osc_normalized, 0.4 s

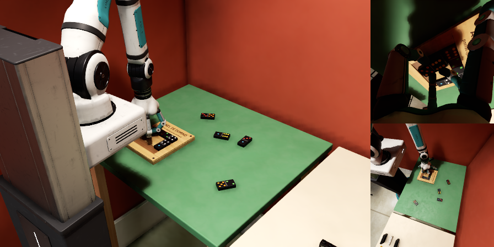R 361 114 797, 0 0 -100, 0 -100 0, 28, tips 0 -22 132, 110 -35 132, 13 18 132, -12 18 132, -105 -34 136. Base. Camera -406 -719 1535, 65 55 -53, 63 -78 -3

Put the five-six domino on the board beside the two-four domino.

[-0.002, 0.003, -0.016, -0.005, 0.004, -0.152, 0.83, 0.000, 0.000, 0.000, 0.000, 0.000, 0.000, 0.000, 0.000, 0.000, 0.000, 0.000, 0.000, 0.000, 0.000, 0.000, 0.000, 0.000, 0.000]
